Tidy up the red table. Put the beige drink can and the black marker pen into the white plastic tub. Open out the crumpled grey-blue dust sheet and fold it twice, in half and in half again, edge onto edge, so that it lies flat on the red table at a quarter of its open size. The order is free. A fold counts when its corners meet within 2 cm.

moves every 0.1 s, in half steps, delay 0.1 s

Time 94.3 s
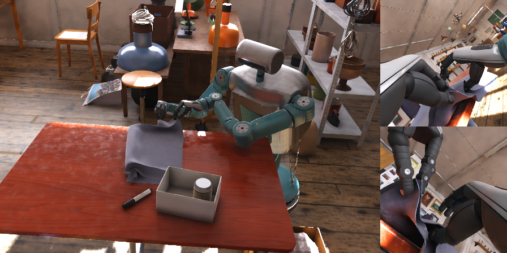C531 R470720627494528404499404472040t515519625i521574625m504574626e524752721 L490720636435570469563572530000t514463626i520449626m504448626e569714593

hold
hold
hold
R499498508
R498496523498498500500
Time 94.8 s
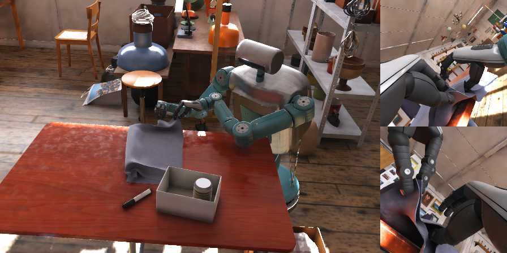C531 R470720627494528404499404472040t515519625i521574626m504574626e524752721 L490720636435570469563572530000t514463626i520449626m504448626e569714593

R498494535496496501500 L500494500
R498494539 L502482498
R499492541498498498500 L503472495
R497492543496496499500 L503470493e495482495
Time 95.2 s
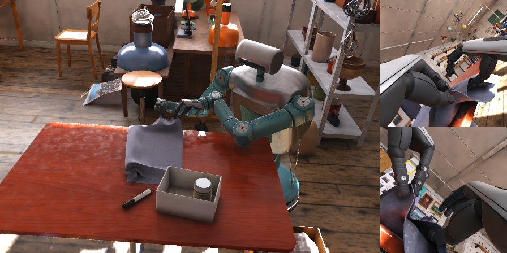C531 R470718635496526404499403474040t515519625i521574626m504574626e525752723 L490717636435570469563572530000t514463626i520449626m504448626e569713593

R498494547496496501500 L503470493e495480495
R499498553496496501500 L503470495e495476493
R499504557494496501500 L503470495e492470491
R499512555492494499500 L501472494e492468491
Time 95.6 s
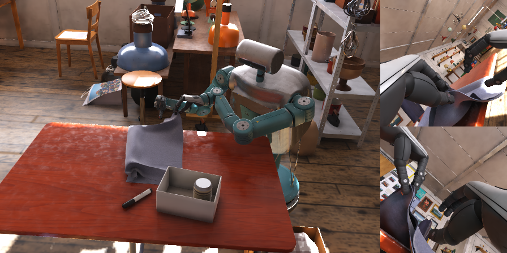C531 R470717645499523403500403477040t515519625i521574626m504574626e527751727 L491711635435570469563572530000t514463626i520449626m504448626e568709591

R499524543494496499500 L501478496e495476495
R500534522494498499500 L502488500
R499532506494498499500
R500518500
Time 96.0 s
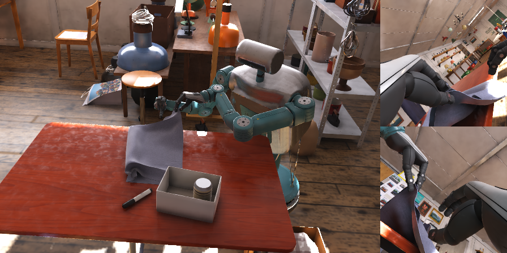C531 R470723653501518402500402482040t515519625i521574626m504574626e530752728 L491707634435570469563572530000t514463626i520449626m504448626e567704590

hold
hold
hold
hold
hold
